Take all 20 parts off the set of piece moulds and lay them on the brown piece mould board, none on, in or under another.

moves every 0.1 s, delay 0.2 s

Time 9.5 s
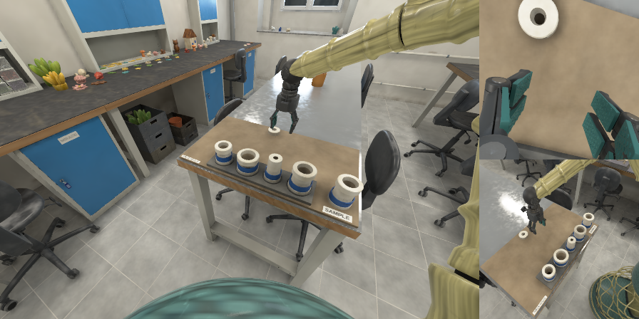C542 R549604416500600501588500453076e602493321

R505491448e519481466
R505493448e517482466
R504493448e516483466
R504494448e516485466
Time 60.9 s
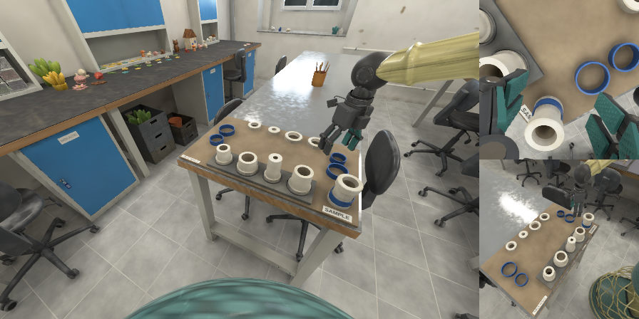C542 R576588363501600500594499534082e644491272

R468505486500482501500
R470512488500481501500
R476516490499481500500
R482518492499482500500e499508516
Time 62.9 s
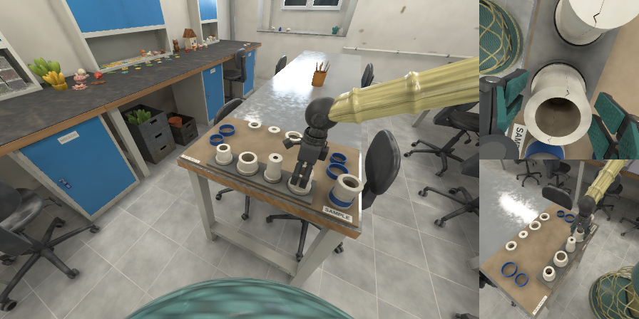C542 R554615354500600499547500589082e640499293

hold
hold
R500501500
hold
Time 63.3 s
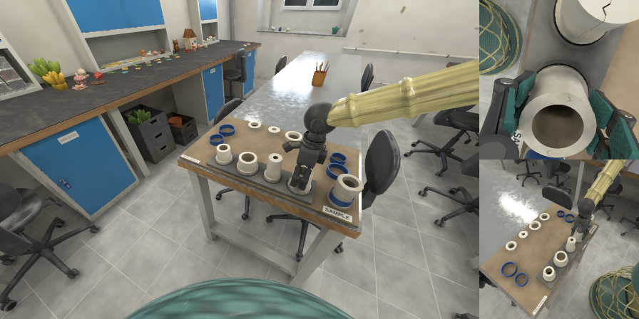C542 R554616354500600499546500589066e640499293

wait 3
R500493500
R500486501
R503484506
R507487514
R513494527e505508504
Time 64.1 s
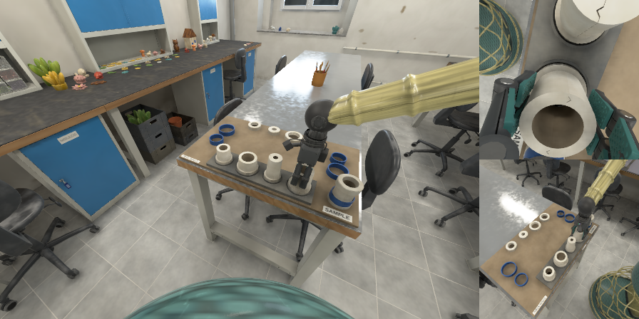C542 R555612354500600500546500589066e641498291

R519500537e505512510
R523504543e502512513
R524506545e500512515
R523509545e499513517
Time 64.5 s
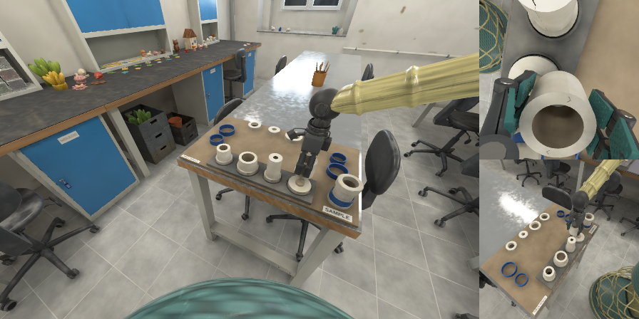C542 R563611370500600499546501589066e642503295

R523511545e497513518
R523513542e496513518
R520514538e496513518
R515514529
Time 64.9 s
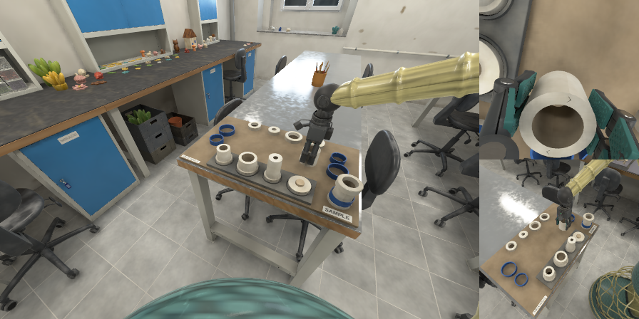C542 R572615387500600498546501589066e641509303

R510513519
R505511509
R501509502
R499504500501500500500
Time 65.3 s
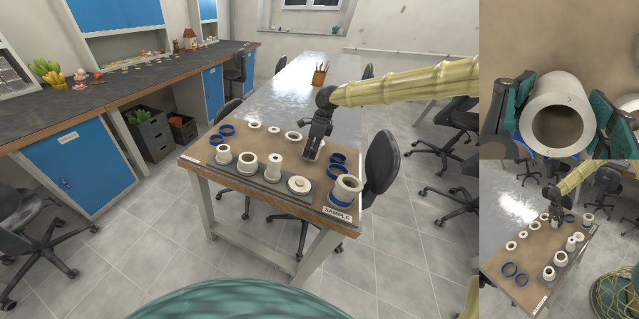C542 R578622398500600499546501589066e640513308

hold
R499500500
hold
hold
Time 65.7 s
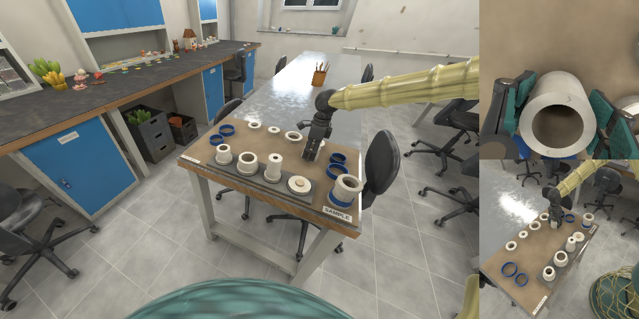C542 R578624399500600499546501589066e639514309

hold
R500500500500500500514
hold
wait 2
R499497500
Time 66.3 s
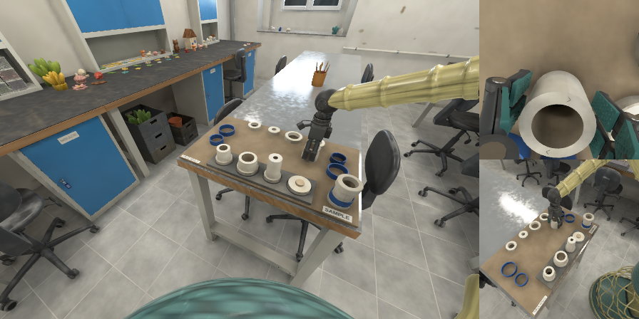C542 R578624399500600499546501589080e640514309

R499486500
R499475500e502493491
R499466499e503491489
R499465498e501489489
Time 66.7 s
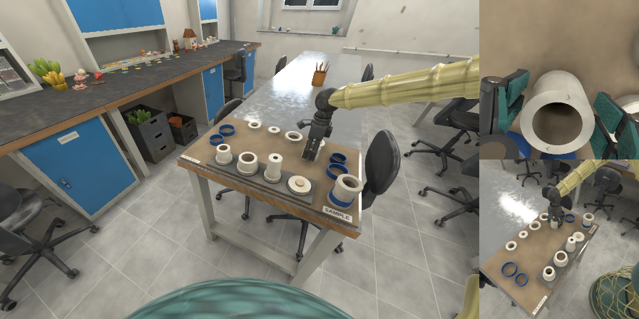C542 R578620399500600499546501589080e640512307

R494469496e498488491
R486476491e496488493
R475479484e493486494
R467481478500500500486e490484494
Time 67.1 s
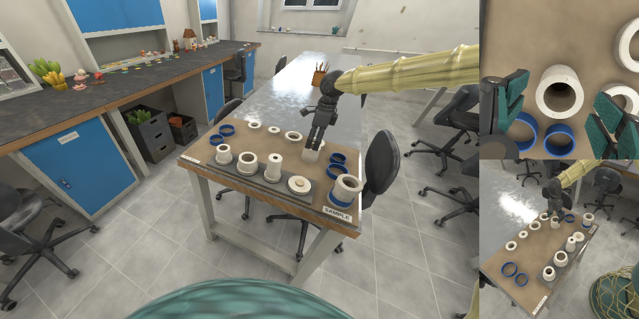C542 R576606397500600500546500589080e639507303

R461484474e488483495
R459487472e487483497
R459490472e486483498
R459492472e484484500
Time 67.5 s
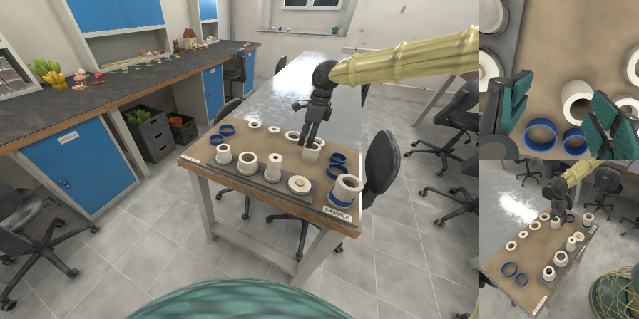C542 R562598387500600500546500589066e635499300

R458493471e483485500
R459494472e481485501
R463496475e482487502
R469498479e484490503
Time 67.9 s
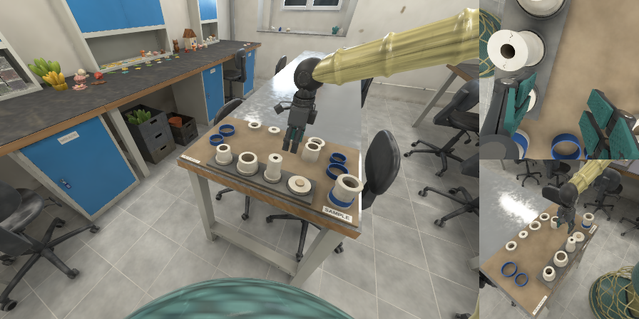C542 R542595373500600500546500589066e627492300

R478501485e488493503
R486502490e493497503
R493502495
hold
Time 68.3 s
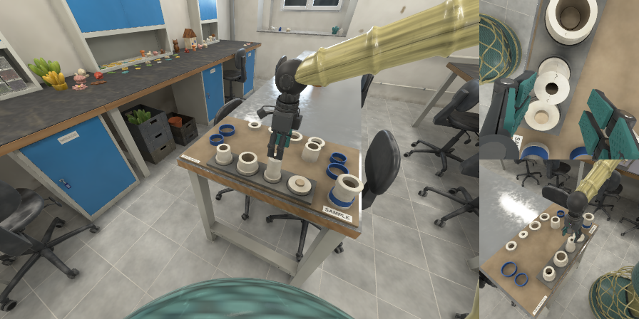C542 R532595366500600500546500589066e621488301

hold
hold
R499513500
R499526500
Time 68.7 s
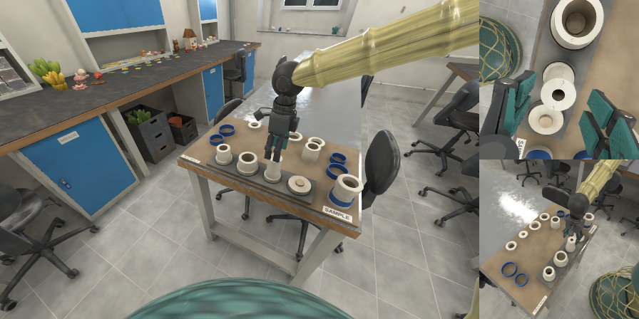C542 R531595366500600500546500589066e621488302

R500532501e496508514
R500529500e497509514
R500521499e497506509
R500513499500500500471e498504505
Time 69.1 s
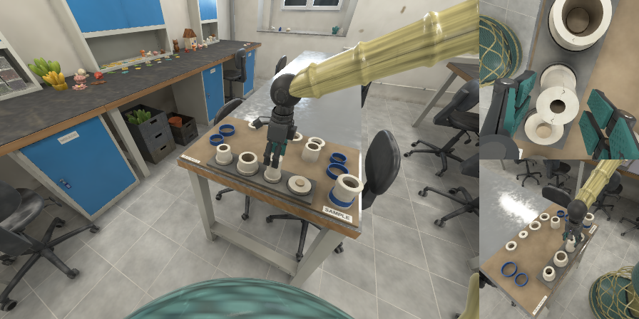C542 R531607366500600499546501589066e619491307

R499506500e499502503
Re500500501
R500500500
hold
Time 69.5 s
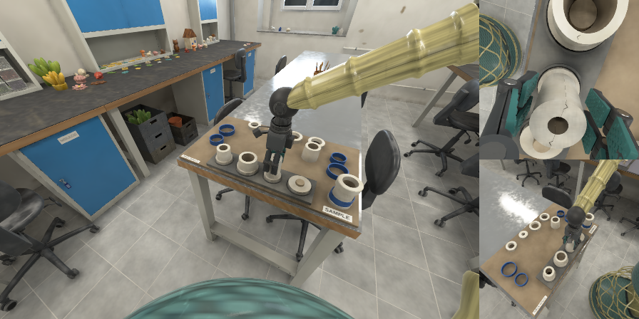C542 R531611366500600499546501589050e618492309

hold
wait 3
R500492501
R501484503
R506482511
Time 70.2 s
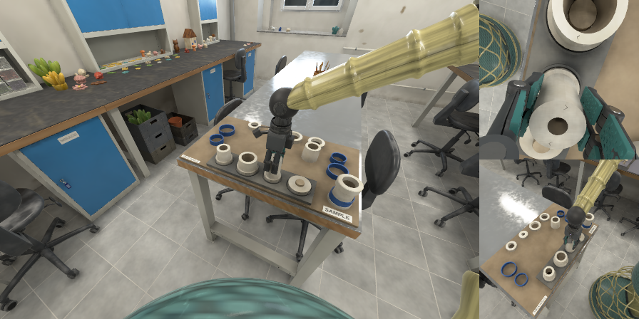C542 R531611366500600499546501589049e618492308

R512486522e507505499
R519494536e508512506
R524501545e506516512
R525507548e504517516
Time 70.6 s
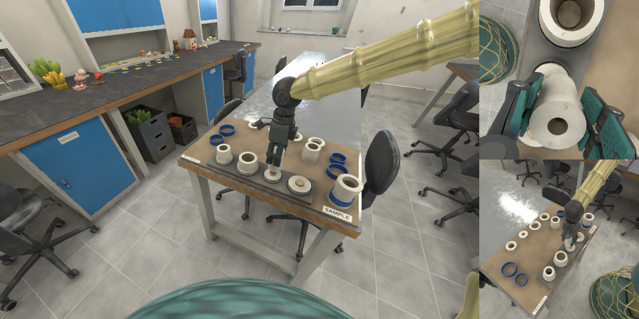C542 R535604373500600499546501589049e621494308

R525512547e501518518
R524516546e500519519
R522518543e499520518
R517518533e498517515
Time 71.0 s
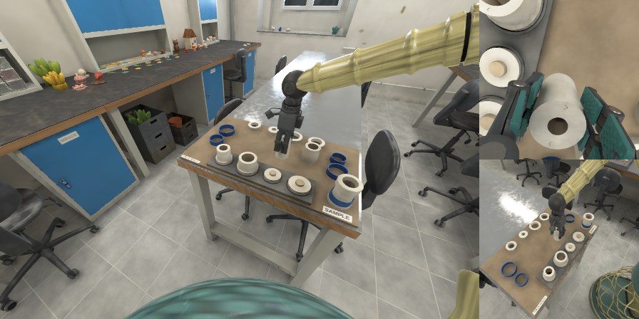C542 R546608394499600499546502589049e622503316

R511517521e498512511
R505514510e499508508
R501510503
R500506500
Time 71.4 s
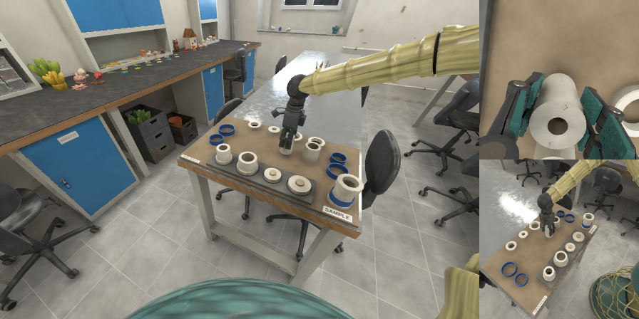C542 R553617407500600499546501589049e622509321

hold
hold
hold
hold
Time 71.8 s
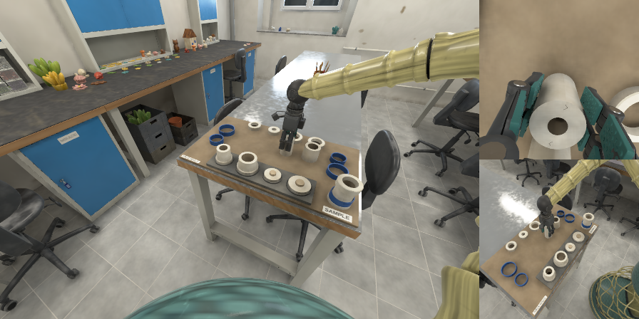C542 R553618407500600499546501589049e622509322

R499499500
R498498500
hold
R499499499
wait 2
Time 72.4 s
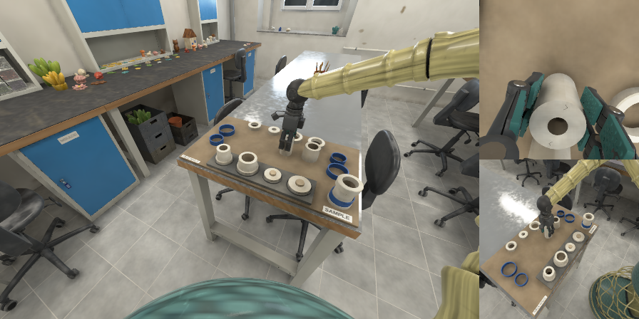C542 R553618407500600499546501589049e621509322

R500499500500500500514
hold
hold
hold
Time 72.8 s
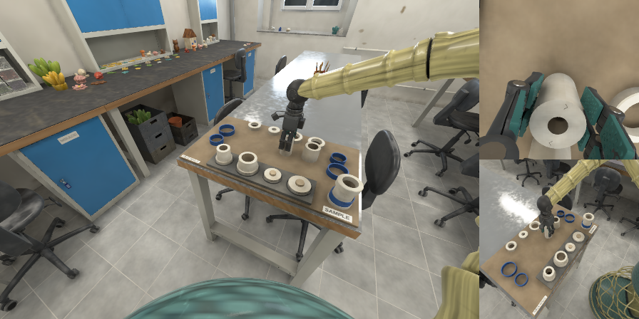C542 R553618407500600499546501589063e621509322

R500496500
R500484500
R499471500
R499465499e501488489
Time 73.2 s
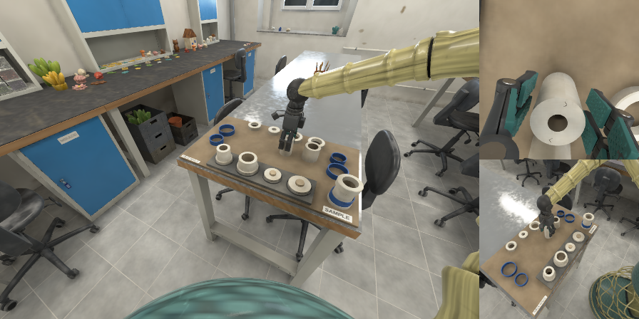C542 R553615407500600499546501589063e621508321

R496468497e501490490
R489479493e497490494
R478489487e491489498
R466495480e486488500
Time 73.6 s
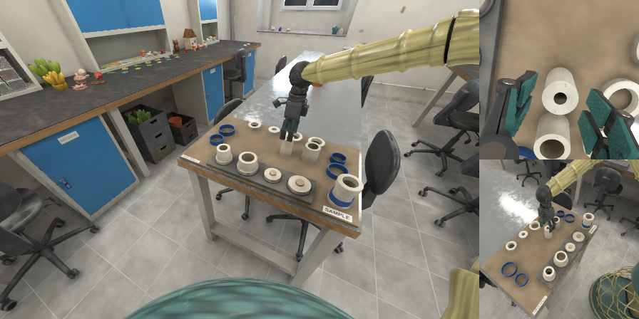C542 R551602406500600500546500589063e621503317

R457498474500500500528e482487501
R454500472e479487502
R453502471500500500500e476487504
R453504471e475488505
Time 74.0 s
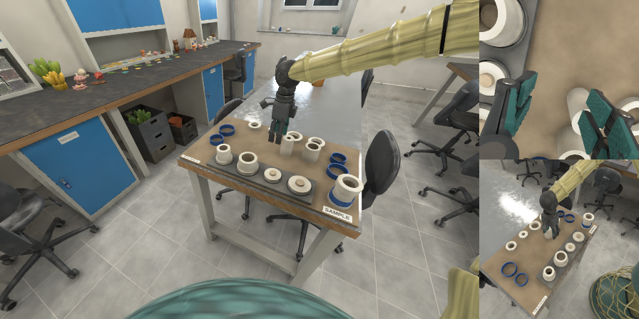C542 R531601394500600500546500589090e613497317

R455506471e474489506
R458508474e474492506
R465509478e477494506
R476509485e484498506
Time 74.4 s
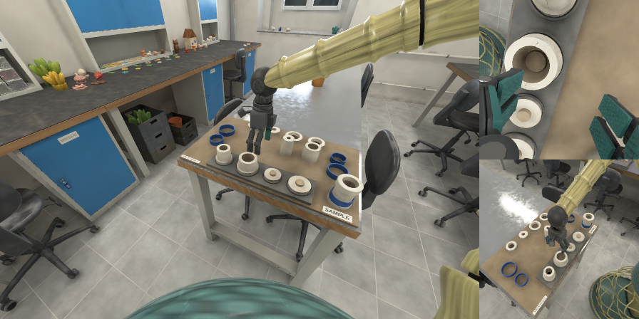C542 R514604383500600500546500589091e602492319

R486508491e490500505
R494505496e496501503
Re500501501
hold
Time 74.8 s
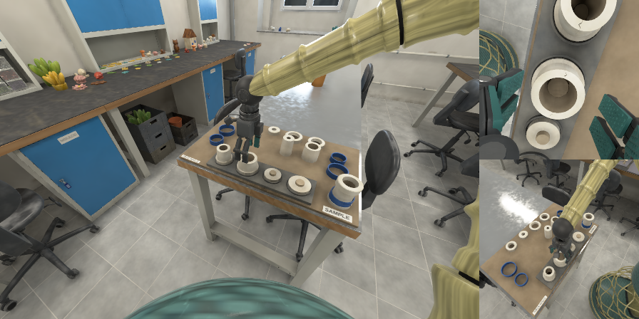C542 R507607378500600500546500589091e596491321

hold
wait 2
R500500501
hold
hold
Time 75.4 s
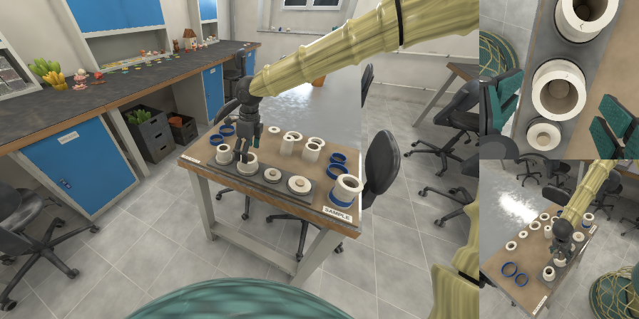C542 R507607378500600500546500589091e596491321

hold
R500511500
R500522500
R499526500e495509511
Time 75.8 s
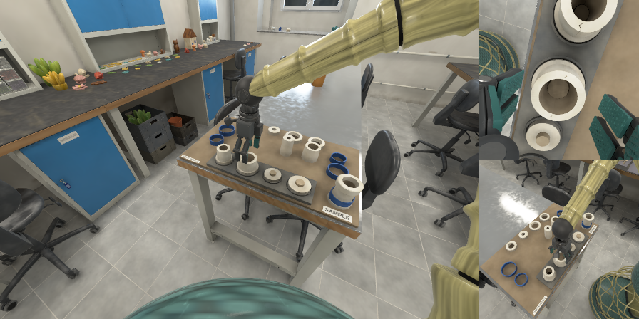C542 R507611379500600500546500589091e596492322

R499523500e496509510
R500517499e496506507
R500510499500500500471e498503504
R500504500e499502502
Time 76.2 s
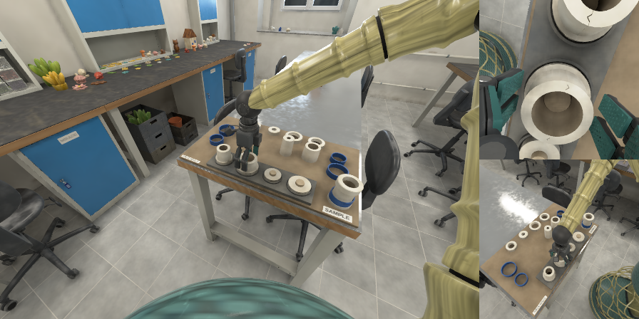C542 R507619378500600499546501589091e594495326

R500502500e499501501
Re500501500
hold
hold
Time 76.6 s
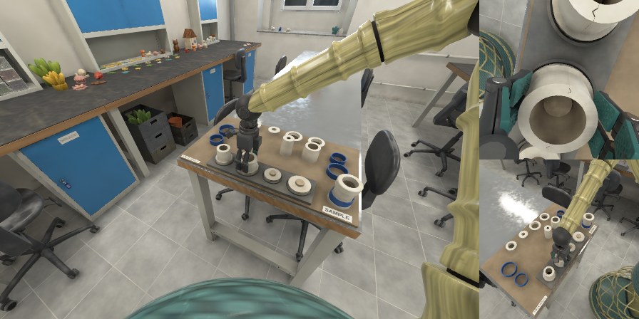C542 R507620378500600499546501589075e594496327

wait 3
R500493500
R501484502
R504478509
R509479518e509501497
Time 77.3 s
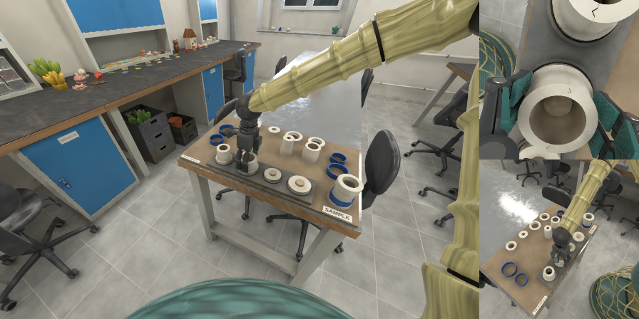C542 R507618378500600499546501589075e594495325

R517488532e511509503
R523496542e510515509
R525503547e508518512
R524508547e505520514
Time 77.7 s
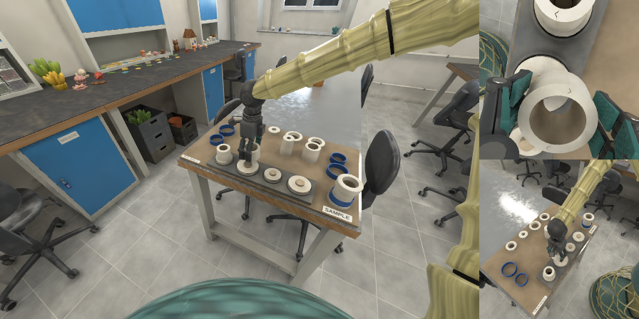C542 R513611389500600499546501589075e599498326

R524512546e503522515
R524515546e501523516
R523518543e500524517
R520519539e499523516
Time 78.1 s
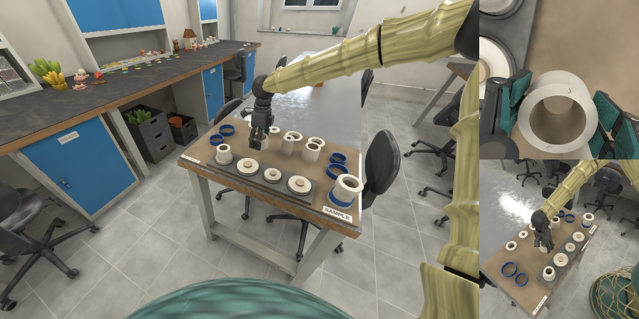C542 R525616412499600499546502589075e601508333

R515519529e498519513
R510517519e498515509
R505513510e498509506
R501510503e498505503
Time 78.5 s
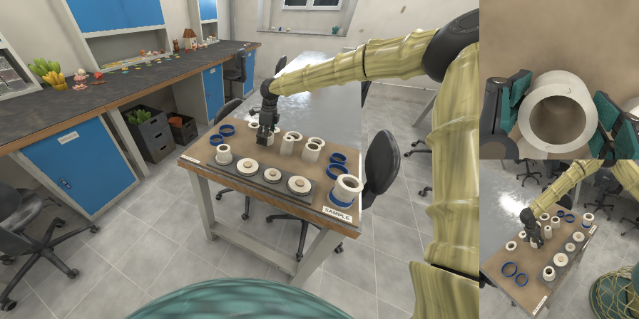C542 R531624424499600499546502589075e600517339

Re499502501
R499501499
hold
hold
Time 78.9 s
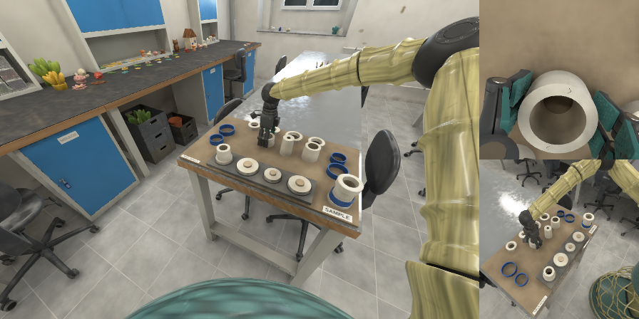C542 R532627426500600499546501589075e600518340

R499500500500500500514
hold
hold
R500499500
hold
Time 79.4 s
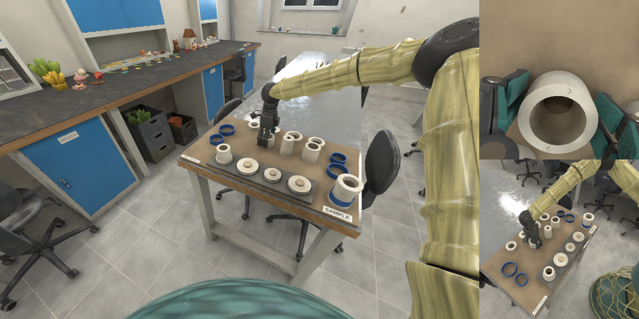C542 R532627426500600499546501589089e600518340

R500490500
R500478500
R500468499
R499465499e503486491
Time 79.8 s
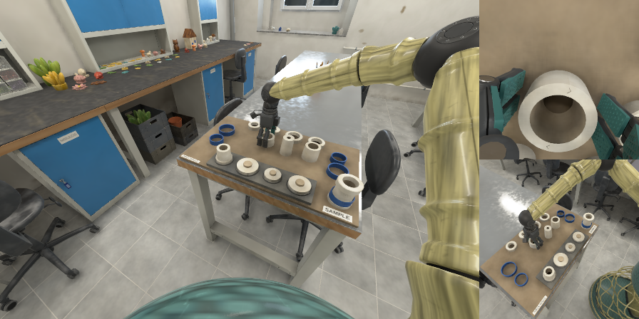C542 R532623426500600499546501589089e600516339

R495468497e501487492
R489476492e497488493
R477481485e492486494
R466483478500500499487e487483494
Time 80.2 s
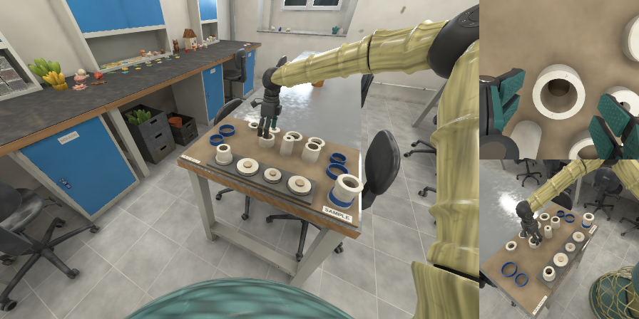C542 R531611425499600500547501589089e600510335

R460487472e483483495
R458491470500500500500e482485496
R457494471e480486497
R457495471e478487498
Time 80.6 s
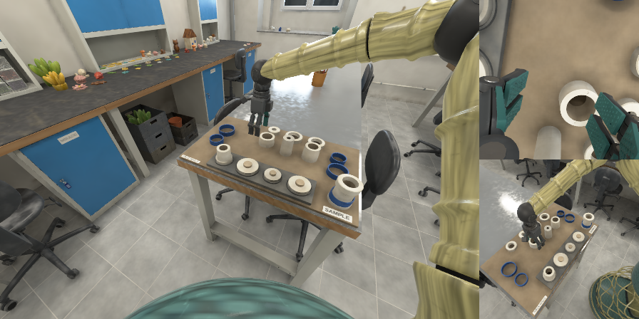C542 R514604413500600500546500589076e593503333

R457498470e477488498
R457498470e476489498
R460500472e476491499
R465502475e478493500
